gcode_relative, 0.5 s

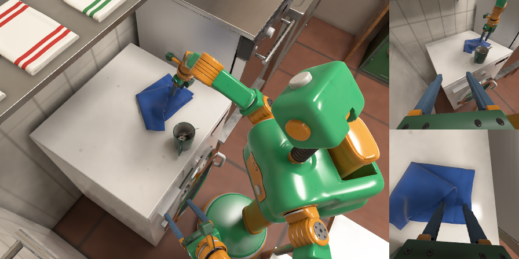R 272 -467 892, 15 -20 -97, -84 -55 -2, 42. L 365 48 1055, 30 -80 -53, -94 -35 -1, 60. Camera 424 212 1837, -17 -45 -88, -97 21 8

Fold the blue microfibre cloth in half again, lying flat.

T1 G91 G1 X-1.2 Y0.0 Z-13.7 A0.2 B-0.3 C0.0 S35.6
T2 G91 G1 X0.3 Y0.1 Z-0.1
